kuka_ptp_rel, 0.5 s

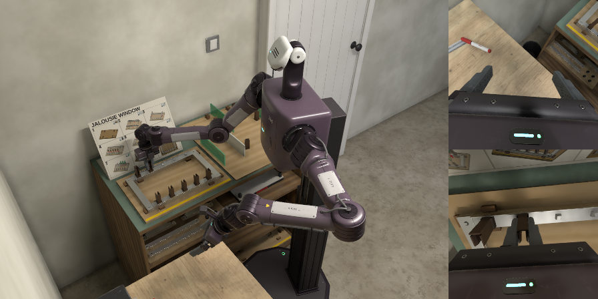R joints 37 9 14 51 24 -88 29, 594 -400 63, -1 1 -100, -94 -35 0, 15. L joints 117 92 -127 128 -42 -9 90, 473 274 266, 56 -32 -77, -50 -87 0, 110. Torso joints 890. Base. Camera 599 1207 1425, -18 -76 -63, -97 25 -2

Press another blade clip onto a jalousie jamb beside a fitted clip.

R: PTP_REL {A1 -0.20, A2 -0.08, A3 0.12, A4 0.26, A5 0.01, A6 0.03, A7 -0.06}
R: GRIP(28.0)
L: PTP_REL {A1 0.03, A2 0.25, A3 0.05, A4 0.11, A5 -0.10, A6 0.02, A7 -0.12}
